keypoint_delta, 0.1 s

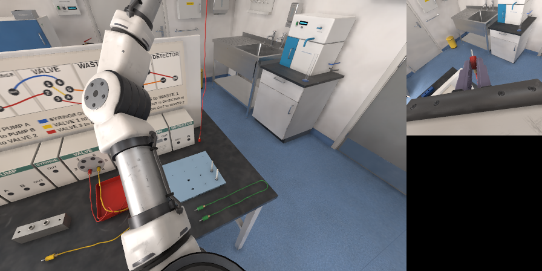R 18 -27 702, 28 33 90, 95 0 -30, 11. Base. Head 0 41. Camera 664, 0 66 75, 100 0 0

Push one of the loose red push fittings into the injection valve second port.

R492474501524493496502493500 B500500500 E501500
